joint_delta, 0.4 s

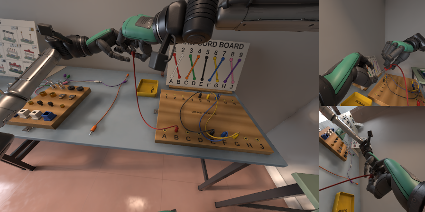R joints -33 133 68 118 61 -30 33, 584 -13 1046, 63 13 -76, 39 80 46, 2, tips 18 33 106, 21 56 109, 7 45 63, -10 42 56, -22 42 51. L joints 85 21 -40 59 133 -71 -33, 626 2 1034, -36 -81 -46, -46 59 -66, 12, tips 15 -28 124, 15 -66 126, 6 -43 74, -10 -40 66, -22 -39 60. Torso joints 128. Base. Camera 215 -18 1164, 71 -18 -69, -19 -98 6

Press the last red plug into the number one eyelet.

R500500500500500500500498t500505496i499489493m500500500r500500500l501499501 L505501502491500493499500t500500500i500500500m500500499r500500500l501500499 B500500500
